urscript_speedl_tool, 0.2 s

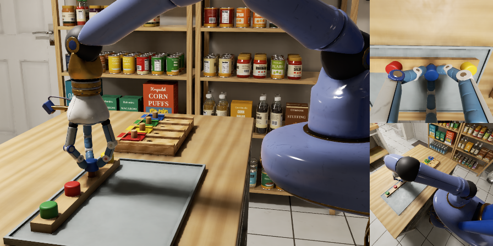R -205 320 832, 0 100 0, 66 0 75, 25, tips 0 -20 146, 18 10 146, -19 10 146. Base. Camera 384, 0 27 96, 100 0 0

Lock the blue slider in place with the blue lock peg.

speedl(in_tool([0.001, 0.000, -0.087, 0.00, 0.00, 0.00]), a=5)
rq_move(237)
set_thumb([0.000, 0.000, 0.000])
set_index([0.000, 0.000, 0.000])
set_middle([-0.002, 0.006, 0.002])
set_base([0.000, 0.000, 0.00])
